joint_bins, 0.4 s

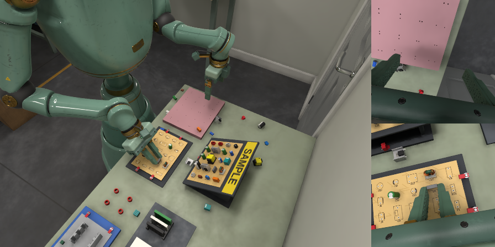R joints -15 23 -23 108 9 -62 -127, 349 -223 835, 58 0 -81, 0 -100 0, 17. L joints 12 -6 -14 96 47 -135 64, 389 134 897, 0 0 -100, 0 100 0, 110. Torso joints 472. Base. Camera 650 -555 1585, -30 54 -79, 86 51 1

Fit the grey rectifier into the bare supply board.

129 128 127 124 127 131 128 34 128 128 128 128 128 128 128 255 128 128 128 128
